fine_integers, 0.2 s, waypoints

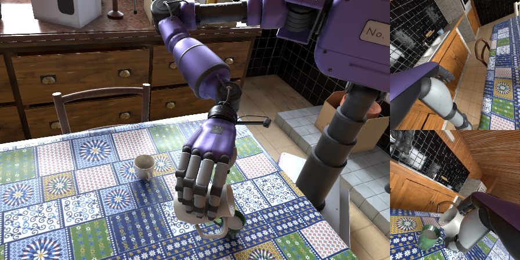R 780 -398 872, 54 16 -83, 84 -2 54, 86, tips 27 24 218, 37 132 220, 7 141 219, -22 142 212, -48 136 191. L 780 -8 1052, 0 0 -100, -100 0 0, 168, tips 26 18 216, 37 -182 218, 7 -183 219, -22 -184 213, -49 -181 180. Camera 1336 -330 1546, -76 -21 -61, -36 93 13
78019,-39849,87163,19174,19796,7369,8635,2669,2380,21763,3686,13189,21964,746,14081,21893,-2198,14153,21249,-4834,13561,19129,78048,-772,105246,22211,-22196,-29,16800,2629,1849,21620,3680,-18240,21829,700,-18300,21924,-2189,-18397,21275,-4911,-18080,17999

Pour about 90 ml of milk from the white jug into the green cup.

77954,-39902,87399,19119,19782,7295,7163,2485,5766,21260,3630,11898,21802,829,12872,21592,-2112,13763,21250,-4833,13550,19128,77982,-758,105296,22222,-22205,-9,16800,2629,1849,21620,3680,-18240,21829,700,-18300,21924,-2189,-18397,21275,-4911,-18080,17999
